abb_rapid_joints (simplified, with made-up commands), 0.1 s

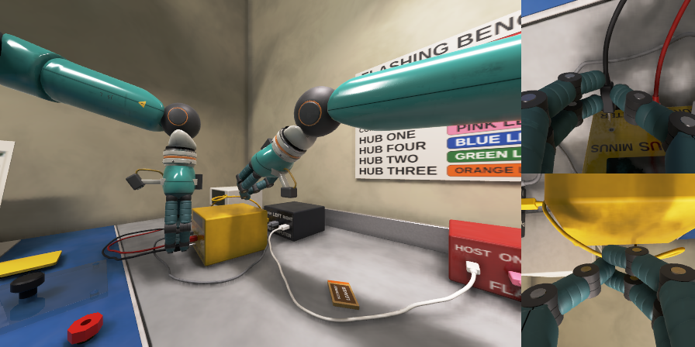R joints 110 15 -70 79 67 -40 -68, 489 321 144, 23 79 -58, -96 28 1, 0, tips 0 -3 144, 12 3 145, -12 3 146. L joints 127 112 -114 130 -83 74 101, 349 380 54, -4 -1 -100, 49 87 -3, 4, tips 0 10 144, 12 -10 146, -12 -10 147. Torso joints 406. Base. Head 36 0. Camera 172 53 187, 81 59 0, 59 -81 0
T_ROB_R: MoveAbsJ [110.5,14.6,-70.4,79.4,67.2,-40.3,-68.3], v10, fine, tool0;
T_ROB_R: g_MoveTo 0.0;
T_ROB_R: Set_thumb [0.0,-3.2,144.1];
T_ROB_R: Set_index [11.5,3.3,145.3];
T_ROB_R: Set_middle [-11.5,2.6,146.1];
T_ROB_L: MoveAbsJ [127.3,111.8,-113.8,129.9,-82.9,74.4,100.5], v10, fine, tool0;
T_ROB_L: g_MoveTo 3.7;
T_ROB_L: Set_thumb [0.0,10.3,144.5];
T_ROB_L: Set_index [11.5,-10.4,146.2];
T_ROB_L: Set_middle [-11.5,-10.5,146.6];
Set_torso [405.9];
Set_base [0.0,0.0,0.0];
Set_head [36.0,0.0];

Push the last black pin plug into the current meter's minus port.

T_ROB_R: MoveAbsJ [109.5,14.1,-71.0,79.1,65.7,-39.5,-67.8], v80, fine, tool0;
T_ROB_R: Set_thumb [0.0,6.2,139.3];
T_ROB_R: Set_index [11.5,-3.3,142.4];
T_ROB_R: Set_middle [-11.5,-6.2,141.8];
T_ROB_L: MoveAbsJ [127.3,111.9,-113.9,130.0,-82.9,74.4,100.5], v10, fine, tool0;
T_ROB_L: g_MoveTo 0.0;
T_ROB_L: Set_thumb [0.0,-6.2,135.8];
T_ROB_L: Set_index [11.5,3.5,140.0];
T_ROB_L: Set_middle [-11.5,4.5,140.3];
Set_base [-0.1,0.0,0.0];
Set_head [35.9,0.0];
